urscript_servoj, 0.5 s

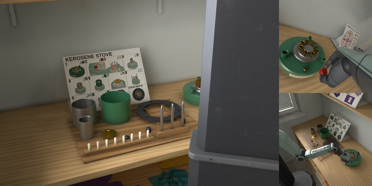R joints -3 19 96 -7 -79 10, 698 29 115, 0 0 -100, 99 -14 0, 10, tips 20 36 148, 21 77 150, 8 54 76, -14 51 67. Torso joints 730. Base. Camera -787 89 721, 88 23 -41, 24 -97 -2
servoj([-0.0540, 0.3356, 1.6749, -0.1166, -1.3753, 0.1832])
rq_move(232)
set_thumb([0.020, 0.036, 0.148])
set_index([0.021, 0.077, 0.150])
set_middle([0.008, 0.054, 0.076])
set_ring([-0.014, 0.051, 0.067])
set_torso([0.730])
set_base([0.000, 0.000, 0.0000])

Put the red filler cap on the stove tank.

servoj([-0.2316, 0.3630, 1.6076, -0.3621, -1.4272, 0.5658])
rq_move(255)
set_thumb([0.022, 0.049, 0.145])
set_index([0.023, 0.065, 0.147])
set_base([0.000, 0.000, 0.0006])
